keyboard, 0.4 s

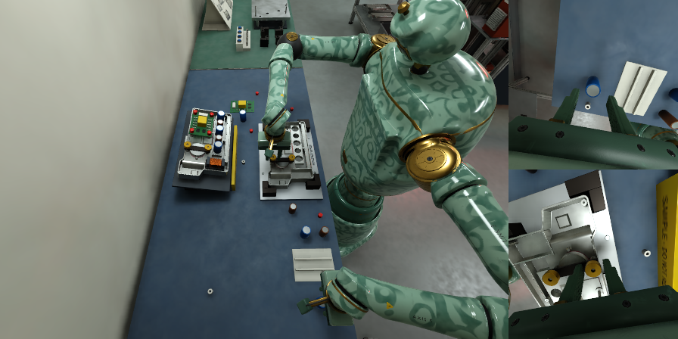R 62 732 534, 1 100 0, -100 1 3, 33. L 183 730 53, 0 100 0, -1 0 100, 47. Base. Camera 819, -1 84 55, 100 1 0

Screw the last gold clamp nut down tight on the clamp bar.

R> k1 q50
